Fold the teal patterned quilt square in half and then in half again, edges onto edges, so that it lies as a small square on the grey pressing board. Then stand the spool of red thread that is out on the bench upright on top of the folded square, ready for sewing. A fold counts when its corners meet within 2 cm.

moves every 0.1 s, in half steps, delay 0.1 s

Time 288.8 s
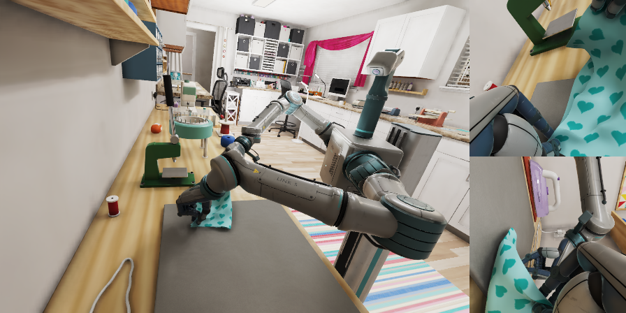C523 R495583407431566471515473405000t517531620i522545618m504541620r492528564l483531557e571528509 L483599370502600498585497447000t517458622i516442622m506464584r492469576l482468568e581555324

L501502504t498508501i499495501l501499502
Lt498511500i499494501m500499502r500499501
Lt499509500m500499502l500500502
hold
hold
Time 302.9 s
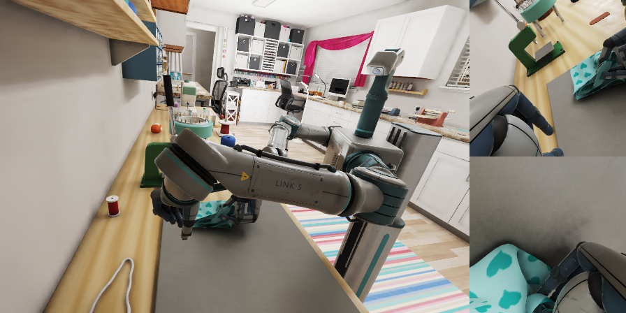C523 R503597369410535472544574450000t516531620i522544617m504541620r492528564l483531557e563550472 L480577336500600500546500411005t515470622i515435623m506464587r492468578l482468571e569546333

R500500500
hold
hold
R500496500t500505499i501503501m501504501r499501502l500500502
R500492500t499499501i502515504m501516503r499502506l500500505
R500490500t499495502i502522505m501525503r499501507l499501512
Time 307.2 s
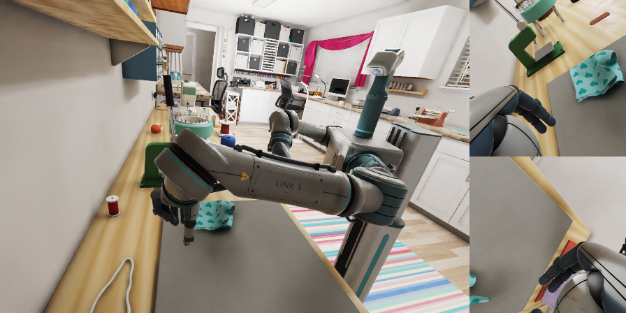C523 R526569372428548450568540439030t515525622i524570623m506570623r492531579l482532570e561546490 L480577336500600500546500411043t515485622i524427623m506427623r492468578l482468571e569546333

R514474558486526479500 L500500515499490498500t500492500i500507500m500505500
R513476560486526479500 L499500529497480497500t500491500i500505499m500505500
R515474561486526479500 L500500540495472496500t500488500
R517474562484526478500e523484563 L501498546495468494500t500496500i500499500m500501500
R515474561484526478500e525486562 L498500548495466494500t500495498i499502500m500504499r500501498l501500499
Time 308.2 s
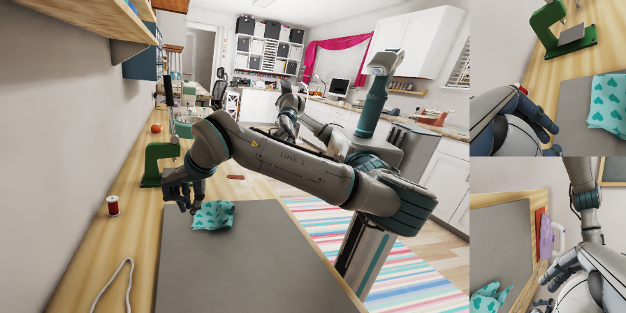C523 R533556405430565470536496407030t515525622i524570623m506570623r492531579l482532570e574536525 L480576354508600496580491440008t516464621i524439622m506442622r492469577l482468570e577546328

R504492562486532485500e543490551 L501508546495466494500
R504496564488532486500 L505514545495466494500i500499500m500498501
R502498563488532486500 L509526547495466494500
R502496563488530486500 L514540550497468495500
R502498563486530485500 L517552547499470496500
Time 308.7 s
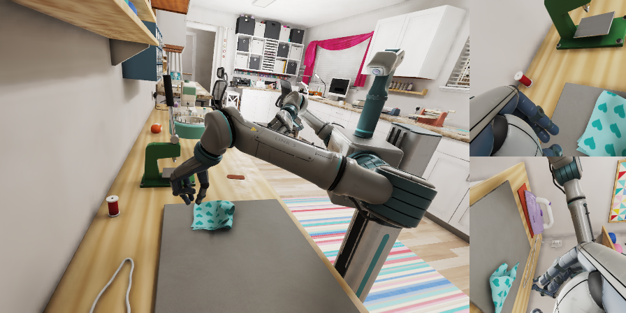C523 R535554425433572482503478402030t515525622i524570623m506570623r492531579l482532570e588533541 L481581368516599495594484472010t515465622i523440622m506440623r492468579l482467571e576543329

R500498563486532485500e543508538 L519556539499472496500
R500498563488532486500 L516550530499476496500
R500496563488530486500 L512538522499482496500
R500496561488530486500 L507522512
R502498555489526488500
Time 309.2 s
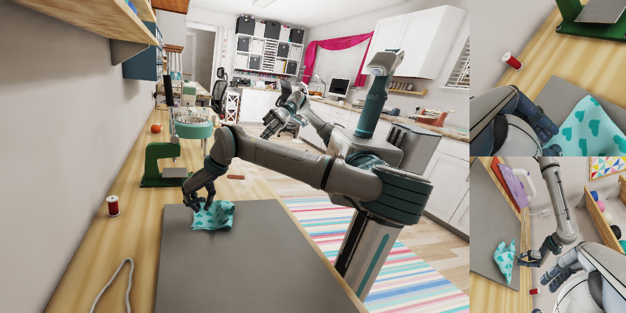C523 R535554441439578490475468408030t515525622i524570623m506570623r492531579l482532570e598535549 L485593377520598498598480492010t515465622i523440622m506440623r492468579l482467571e575543330

R502498542492520491500
R499500529494516492500
R499500516
hold
hold
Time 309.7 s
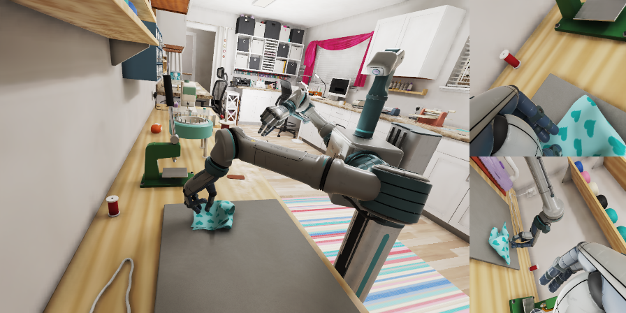C523 R535553451444583494457465417030t515525622i524570623m506570623r492531579l482532570e606536554 L486594377520598499598480492010t515465622i523440622m506440623r492468579l482467571e575543330

hold
L504510499499500504500
L507520498500498508500
L509526499501498511500
L508524500501500509500
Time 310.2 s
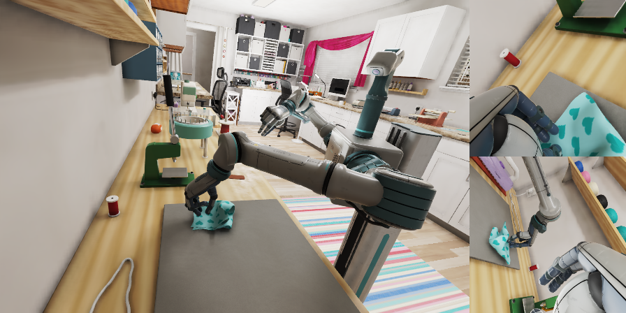C523 R535553451444582494457465417030t515525622i524570623m506570623r492531579l482532570e606536554 L487597377515599498599485493010t515465622i523440622m506440623r492468579l482467571e577546328

L504514499500500506500
hold
L500500500
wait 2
L500502500
L502504501
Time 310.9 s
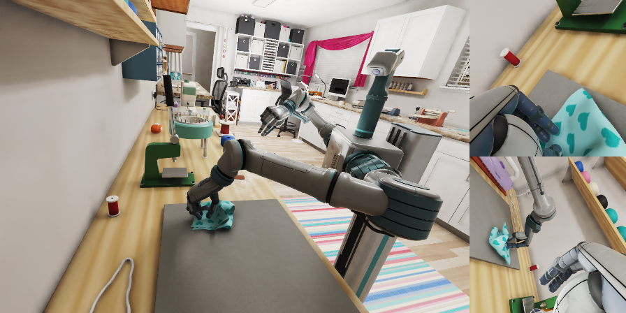C523 R535553451444582494457465417030t515525622i524570623m506570623r492531579l482532570e606536554 L487599377512599499599488493010t515465622i523440622m506440623r492468579l482467571e579547327

L502506501
hold
L500504500
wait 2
Lm500499501
Lt500506500i500494501m500493501
L502504499t500518500i500481500m500478500
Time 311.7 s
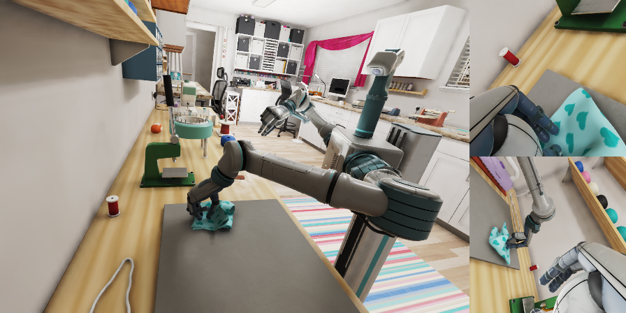C523 R535553451444582494457465417030t515525622i524570623m506570623r492531579l482532570e606536554 L487599377512599499599488493011t515466622i523439623m506440622r492468579l482467571e579548327

L506504500t500529500i500471500m500467499
L506504500t500528500i500466497m500456496
L505506497t500524499i500469495m500463495
L505508497t500517498i500477494m500473494
L507506498t500513498i500484495m500487497
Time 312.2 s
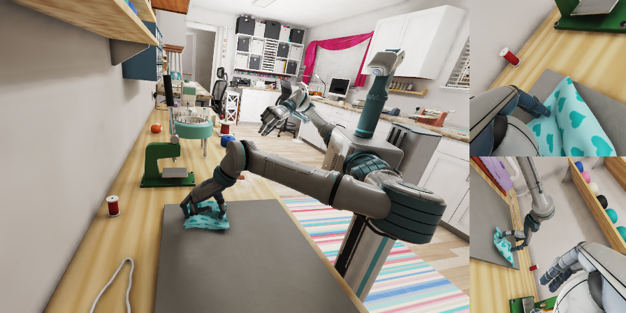C523 R535553451444582494457465417030t515525622i524570623m506570623r492531579l482532570e606536554 L489599377512599499599488493088t515499622i523402621m506390618r492468579l482467571e580549326

L507504498t500504500i500490497m500504503
L506502500t500491501i500505502m500517506r500501498l501501499
L506502500t500482501i500512504m500521505r500501496l501501496
L506502500t501481500i500513504m500518503l502501496
L506504500t501486500i500509502m500512501r500501496l502501496
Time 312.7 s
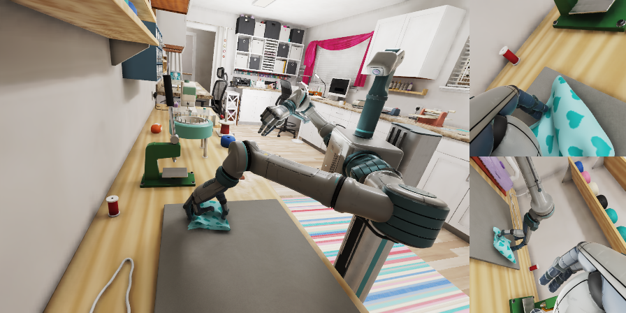C523 R535553451444582494457465417030t515525622i524570623m506570623r492531579l482532570e606536554 L491599377512599499599488493071t515489622i523403621m506405622r492469576l482468567e581550325

L507506498i500507501m500508500r500501496l502501496
L509504499t500499500r500501496l501501496
L509504499i500504501m500505500r500501496l501501496
L506504500t499515500i501501501m500496501r499499503l499499504
L506502500t499516500i501498500m500491500r499499503
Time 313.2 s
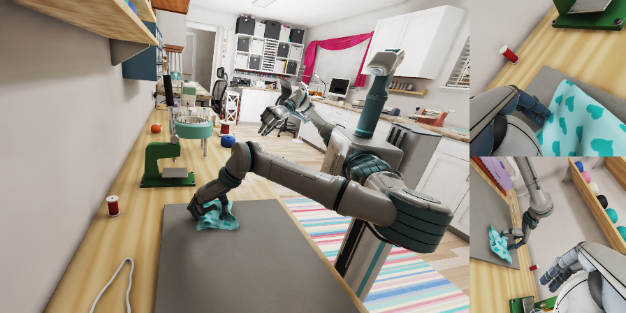C523 R535553451444582494457465417030t515525622i524570623m506570623r492531579l482532570e606536554 L492599377512599499599488493059t516484622i523408622m506412623r492471571l484470562e582551324

L507504498i501497499m500490500
L507504498i500497499m500492499r500499503
L506504500m500494500l500499502
L506504500l500499502
L506504500l500499503
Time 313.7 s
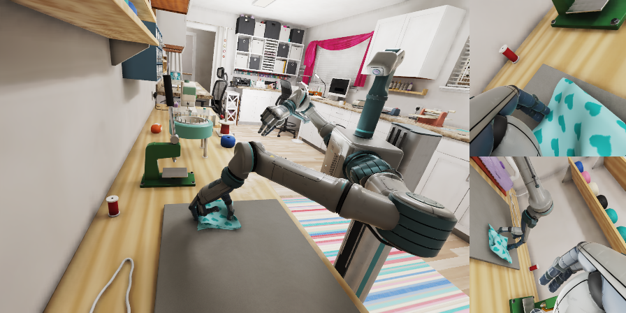C523 R535553451444582494457465417030t515525622i524570623m506570623r492531579l482532570e606536554 L494599377512599499599488493081t515499622i524404621m506403623r491469577l482468568e583552323

L507504498i500501500
L507504498m501500500
L506504500i500502500m501502500
L504504499i500504501m500504501l500500501
L504504499i500506502m500506501
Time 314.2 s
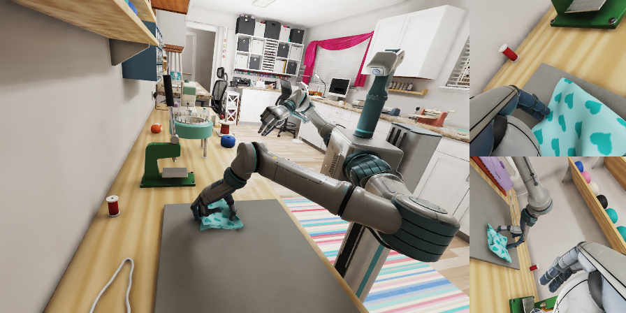C523 R535553451444582494457465417030t515525622i524570623m506570623r492531579l482532570e606536554 L496599376512599499599488493083t515500622i524405621m507399622r491469578l482468570e585554322

Li500507502m500507501
Li500505501m500508501
Li500503500
Li500501499m500506500
Li500500499
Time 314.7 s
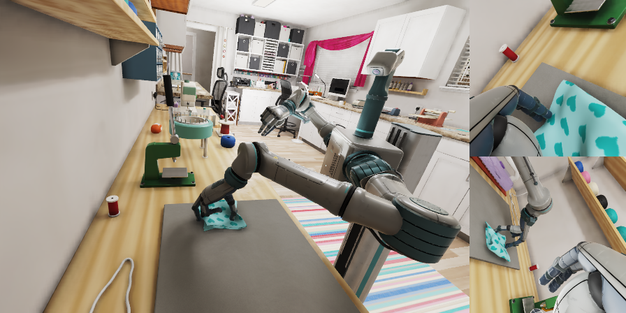C523 R535553451444582494457465417030t515525622i524570623m506570623r492531579l482532570e606536554 L496599376512599499599488493077t515499622i524411622m507405623r491469578l482468570e585554322

L502500501i499502500
L502484501i499503501
L499464498i499504501m499501500
L494450492501502502500i500499501m500498500
R500500500 L489446488501502504500i501495500m500497500
